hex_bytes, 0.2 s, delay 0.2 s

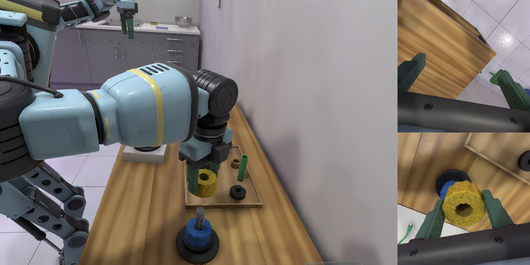R 34 359 406, 0 100 1, 70 -1 71, 56. L -282 161 1051, 0 100 0, -45 0 89, 110. Base. Camera 518, 3 50 86, 100 -7 0

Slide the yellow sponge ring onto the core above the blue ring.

7B07A9857802804815950800800800800800800000800800800
